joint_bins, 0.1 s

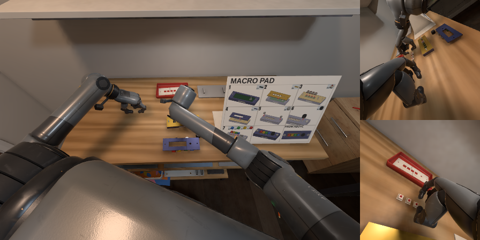R joints 49 -1 -66 70 10 -69 64, 562 193 21, 2 1 -100, 96 28 2, 9, tips 17 29 108, 25 64 109, 6 44 75, -13 40 67. L joints -18 52 13 118 81 -74 -46, 420 383 49, 0 0 -100, -59 81 0, 10, tips 17 -28 107, 26 -65 109, 6 -43 74, -13 -40 66. Torso joints 633. Head 22 56. Camera 116 27 596, 52 21 -83, 37 -93 0

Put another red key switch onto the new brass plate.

127 127 127 125 127 130 129 23 128 128 128 128 128 128 128 128 128 128 128 128 128 128 128 128 128 128 128 27 128 128 128 128 128 128 128 128 128 128 128 128 128 128 128
